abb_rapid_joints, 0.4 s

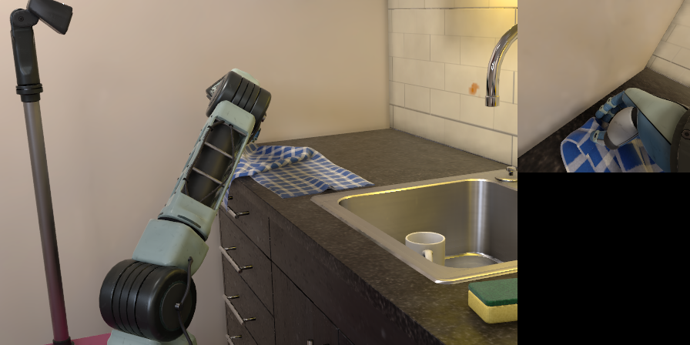R joints -40 47 49 64 -66 48 86, 668 714 928, -12 40 -91, 94 34 2, 22, tips 13 22 104, 20 56 106, 5 57 105, -8 35 52, -18 33 48. Camera 120 -1283 1328, 28 93 -23, 95 -30 -6
MoveAbsJ [-39.5,47.1,48.7,64.4,-66.4,47.7,86.0], vmax, fine, tool0;
g_MoveTo 21.7;
Set_thumb [12.8,22.0,104.5];
Set_index [20.5,55.6,106.3];
Set_middle [5.2,57.1,105.1];
Set_ring [-8.4,34.7,52.3];
Set_little [-18.1,33.3,47.6];

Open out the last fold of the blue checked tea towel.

MoveAbsJ [-39.0,46.2,49.2,64.5,-65.5,48.3,85.2], vmax, fine, tool0;
g_MoveTo 26.4;
Set_thumb [12.7,19.9,104.6];
Set_index [20.1,59.4,106.0];
Set_middle [5.4,59.3,105.1];
Set_ring [-8.4,34.6,54.3];
Set_little [-17.8,33.3,48.2];
